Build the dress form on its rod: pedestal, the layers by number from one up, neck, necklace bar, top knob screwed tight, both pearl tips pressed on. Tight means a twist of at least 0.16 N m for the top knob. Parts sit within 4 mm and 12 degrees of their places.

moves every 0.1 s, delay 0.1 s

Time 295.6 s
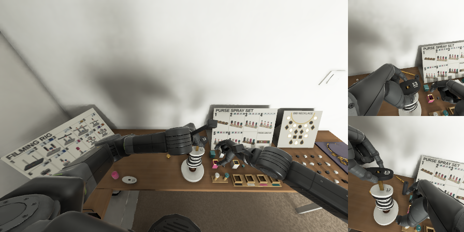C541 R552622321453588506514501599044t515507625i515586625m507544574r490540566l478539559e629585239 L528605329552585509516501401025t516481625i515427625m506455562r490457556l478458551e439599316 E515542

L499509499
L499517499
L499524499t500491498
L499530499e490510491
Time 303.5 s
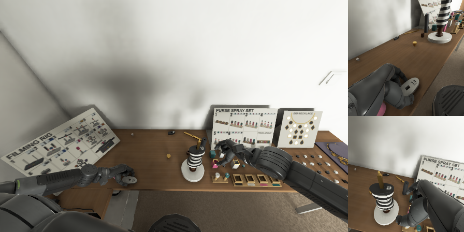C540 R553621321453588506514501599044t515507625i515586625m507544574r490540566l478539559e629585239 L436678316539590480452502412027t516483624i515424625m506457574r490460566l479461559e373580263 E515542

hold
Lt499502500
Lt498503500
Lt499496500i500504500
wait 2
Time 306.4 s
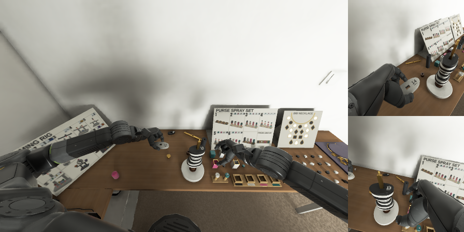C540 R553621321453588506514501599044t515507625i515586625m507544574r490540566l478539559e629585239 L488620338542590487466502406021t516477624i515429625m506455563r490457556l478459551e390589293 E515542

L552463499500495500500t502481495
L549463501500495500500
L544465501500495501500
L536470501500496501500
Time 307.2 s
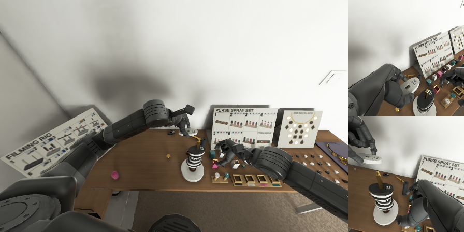C541 R552621321453588506514501599044t515507625i515586625m507544574r490540566l478539559e629585239 L517598338542590491477501403021t516478624i515429625m506455563r490457556l478459551e422594315 E515542

hold
hold
hold
hold
hold
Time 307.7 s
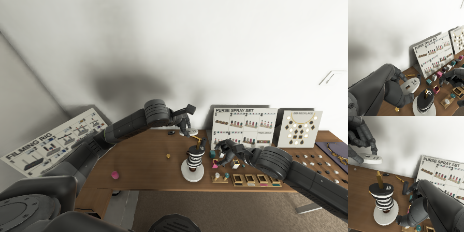C541 R553621321453588506514501599044t515507625i515586625m507544574r490540566l478539559e629585239 L517598338543590491477501403021t516478624i515429625m506455563r490457556l478459551e423594315 E515542

hold
L498499499
L497499499
L498499499
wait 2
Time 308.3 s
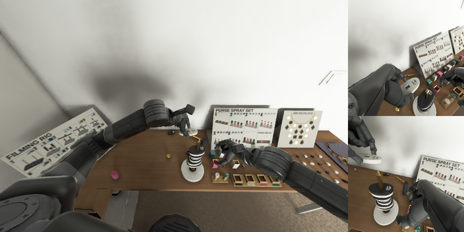C541 R553621321453588506514501599044t515507625i515586625m507544574r490540566l478539559e629585239 L517598338543590491477501403021t516478624i515429625m506455563r490457556l478459551e422594314 E515542

L507499493500499500500
L516499487500498500500
L523499482500498500500e526502507
L526500481500498500500e529502507
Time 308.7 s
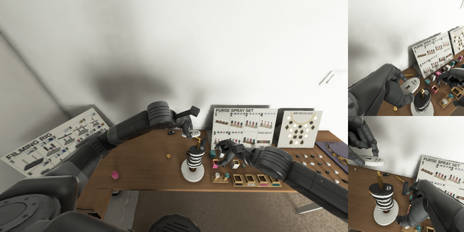C541 R553621321453588506514501599044t515507625i515586625m507544574r490540566l478539559e629585239 L522598334543590492479501402021t516478624i515429625m506455563r490457556l478459551e428595316 E515542

L521501484501498500500
L514503488
L506505494
L501508498
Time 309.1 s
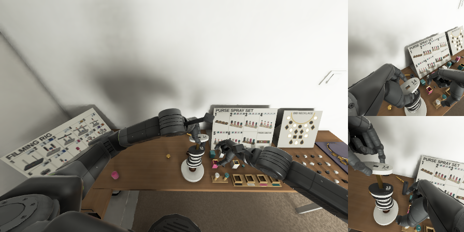C540 R552622321453588506514501599044t515507625i515586625m507544574r490540566l478539559e628585239 L528600330543590493480502402021t516478624i515429625m506455563r490457556l478459551e435596317 E515542

L499509500
L498507500
L499503500
hold
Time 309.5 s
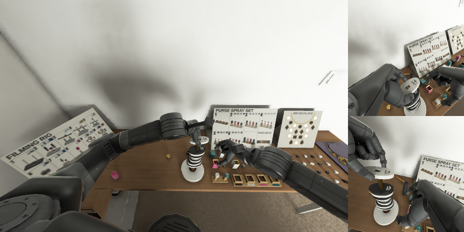C541 R552621321453588506514501599044t515507625i515586625m507544574r490540566l478539559e629585239 L529603330543590493480502402021t516478624i515429625m506455563r490457556l478459551e434598316 E515542

hold
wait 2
L498500498
L498501498
L499503499
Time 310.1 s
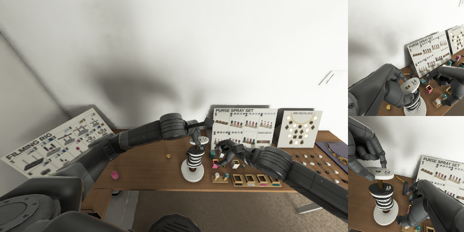C541 R552621321453588506514501599044t515507625i515586625m507544574r490540566l478539559e629585239 L528603330543590493480502402021t516478624i515429625m506455563r490457556l478459551e434598315 E515542

L499504499
L499506499
L499509499
L499515499
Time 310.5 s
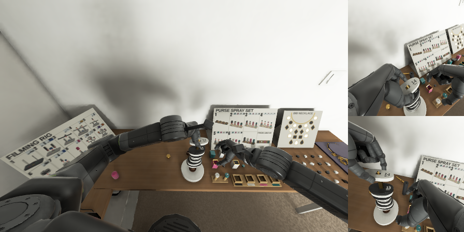C541 R552622321453588506514501599044t515507625i515586625m507544574r490540566l478539559e629585239 L529606330543590493480502402021t516478624i515429625m506455563r490457556l478459551e433599314 E515542

L499520499
L499523499
L499524499
L499519499
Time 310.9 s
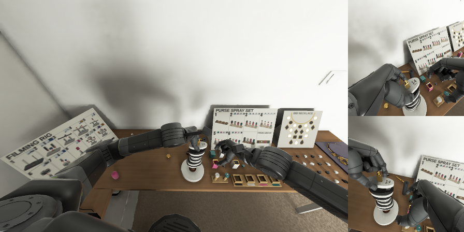C541 R552621321453588506514501599044t515507625i515586625m507544574r490540566l478539559e629585239 L529616330543590493480502402021t516478624i515429625m506455563r490457556l478459551e431603311 E515542

L499514499e495504496
Le498500499
L500502499
Lt500491498i502510498
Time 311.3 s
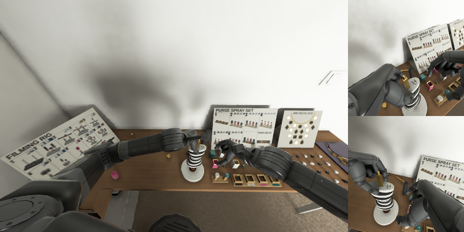C540 R553621321453588506514501599044t515507625i515586625m507544574r490540566l478539559e629585239 L529619330543590493480502402021t516478624i515429625m506455563r490457556l478459551e430604310 E515541

Lt500492498i502509498
Lt500490498i502511497
Lt500488498i501513497
hold
L499500499t500495499i500505499
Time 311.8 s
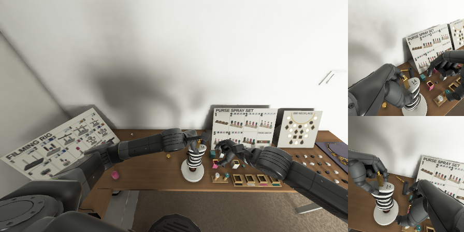C540 R552621321453588506514501599044t515507625i515586625m507544574r490540566l478539559e629585239 L529619330543590493480502402022t516478624i515428625m506455563r490457556l478459551e430604310 E515542

Lt500501500i501500500
Lt500502500i501499500
Lt500502500i500498500
L499499500t500502500i500498500
Lt500504500i500496500m500500501
Lt500506500i500494500m500501505r500501502l501502503
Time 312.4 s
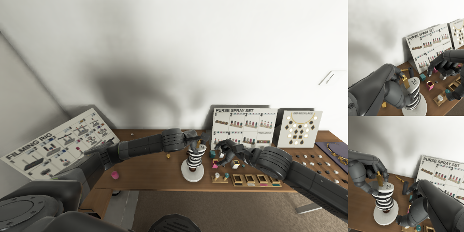C541 R552621321453588506514501599044t515507625i515586625m507544574r490540566l478539559e629585239 L529619330543590493480502402026t516481624i516425625m506455563r490457556l478459551e430604309 E515542

Lm500501506r500502506l501502505
Lm500500506r500501504l500501504
Lm500500506r501503504l500500502
L499499499t500501500m500501505r501502504l500500502
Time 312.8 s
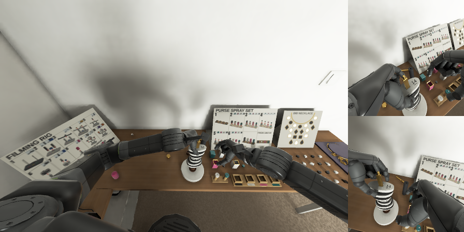C540 R552621321453588506514501599044t515507625i515586625m507544574r490540566l478539559e629585239 L529619330543590493480502402033t516486624i515421625m506456572r490460562l478460556e430604310 E515542

L498498499t499501500
L491492500r500500502
L482484503m500500501r499499501l500500502
L468483509500497499500r499499501
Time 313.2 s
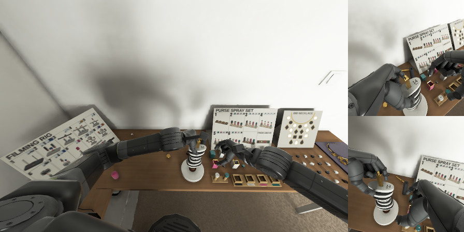C540 R552621321453588506514501599044t515507625i515586625m507544574r490540566l478539559e629585239 L524615331543590493481502402033t515487624i515420625m506457574r490461565l478461558e427603310 E515542

L457489516499495499500r500499501
L453501524499491499500l501500501e456489487
L456512531500488498500r500500501e461492484
L464523537500486498500e472498484
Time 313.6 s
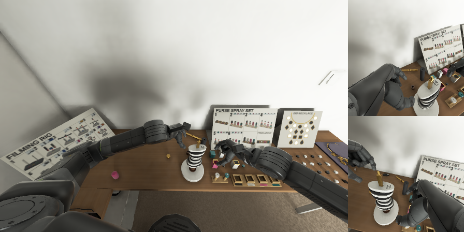C540 R553621321453588506514501599044t515507625i515586625m507544574r490540566l478539559e629585239 L509616340545589498492502400033t515487624i515420625m506456574r490460566l479461559e412599306 E515541

L472529540500485498500e484504486
L480533541500485498500
L485536540501485498500
L488540539501485498500
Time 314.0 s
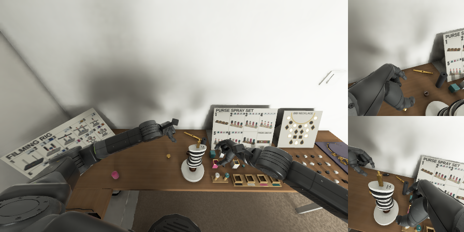C541 R553621321453588506514501599044t515507625i515586625m507544574r490540566l478539559e629585239 L500631358547588508514501401033t515487624i515420625m506456574r490460566l479461559e408601301 E515542

L490541538501485499500
L491541538501485499500
L493541538501485498500e523514500
L494540539501485498500e526513502
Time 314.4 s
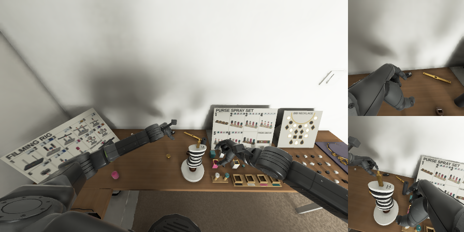C541 R553621321453588506514501599044t515507625i515586625m507544574r490540566l478539559e629585239 L496648374547587518534501406033t515487624i515420625m506456574r490460566l479461559e415608299 E515542

L495540540501485498500e531513504
L495538540502485499500e534512505
L494535539502486499500
L494527532502488499500
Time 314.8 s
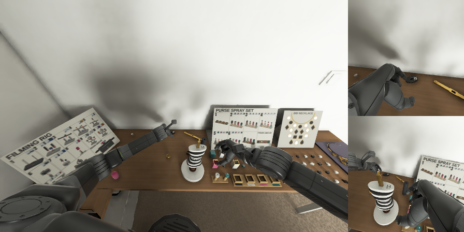C541 R553621321453588506514501599044t515507625i515586625m507544574r490540566l478539559e629585239 L494661388544586526549501413033t515487624i515420625m506456574r490460566l479461559e428612301 E515542

L494520523501491499500
L496510512501494499500
hold
L500499500
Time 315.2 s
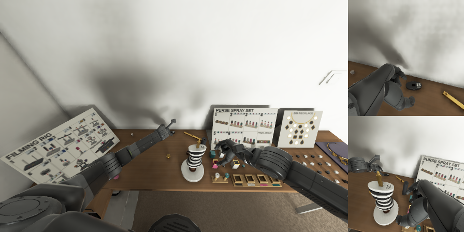C541 R552621321453588506514501599044t515507625i515586625m507544574r490540566l478539559e629585239 L492667395543585531557501418033t515487624i515420625m506456574r490460566l479461559e434613302 E515542

hold
hold
L500499499
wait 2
L503505508t500495500i500504500
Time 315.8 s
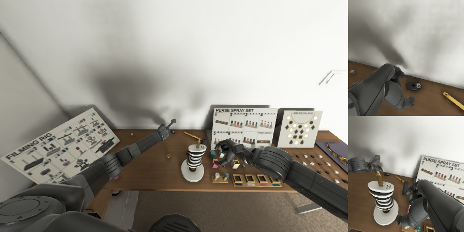C541 R553621321453588506514501599044t515507625i515586625m507544574r490540566l478539559e629585239 L492667395543585531557501418033t515487624i515420625m506456574r490460566l479461559e434613302 E515542

L506512516
L508519520500501500500t500495500i500505500
L507521517t500498500i500502500
L504520509t501492499i501508499m500500498r500499498l500500499
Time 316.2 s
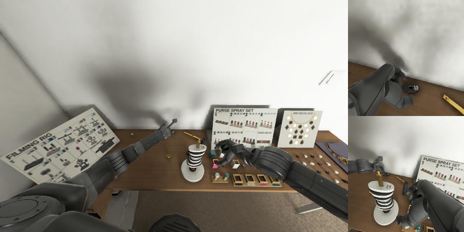C541 R552621321453588506514501599044t515507625i515586625m507544574r490540566l478539559e629585239 L495674402543585530556501417026t515481624i515425625m506456574r490460566l479461559e444611306 E515542

L501517502t500499500i500501500m499500500r500499500l500501500
L499510499t500493499i500507499m500500499r500500499l500500499
Lt499503501i499497501m500500501r500500501l500500501
hold
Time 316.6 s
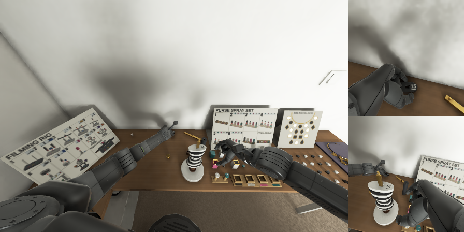C541 R552621321453588506514501599044t515507625i515586625m507544574r490540566l478539559e629585239 L496678403543585531556501417019t516477624i516430625m506457573r490460565l479461559e449611307 E515542

hold
L499502499t498504500i499497500
Li499497500
Lt499496500i500505500
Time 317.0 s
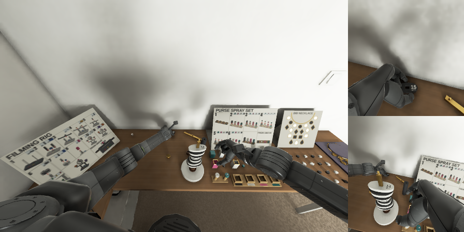C540 R553621321453588506514501599044t515507625i515586625m507544574r490540566l478539559e629585239 L496678403543585531556502417022t516479624i515428625m506457574r490459566l479461560e449610307 E515542

Li500504500
R504496502500499501500 Li500505500
R513490506500498502500 Lt499495500i500505500
R525483511500498503500 Lt499495500i500505500
R533477514501497504500 Lt499495500i500506500
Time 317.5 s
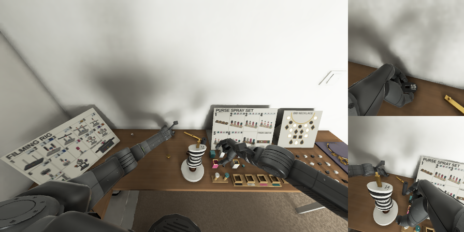C540 R556619323451587505512501599044t515507625i515586625m507544574r490540566l478539559e631582237 L496678403543585531556501417017t516476625i515431626m506457574r490459566l479461560e449610307 E515542

R533477514501497505500 Lt499495499i500506499
R526481511501497504500 Lt500487496i502513496m500500497r500500497l500500498
R515487507 L499496498500501500500t501480494i503519493l501500497
L500483496500503500500t501479494i503519494m500500497r500500497
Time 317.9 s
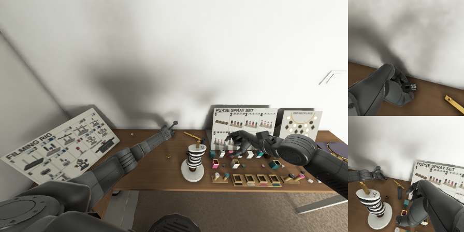C540 R567611328446584504508501600044t515507625i515586625m507544574r490540566l478539559e633576234 L496678403543585531556502417015t516475624i516434625m506456572r490459565l478461558e448611307 E515542

R500498500500500500500 L500468490500507500500t500482495i502516495m500500497r500500497l501499497e466498499
L500458477500513500500t500488497i501510497m500500497r500500497
L499458465500518500500t500486497i501512497m500500497r500500497l500500498
L500462458500520500500t501484496i502515496m500500497r500500497l500500498
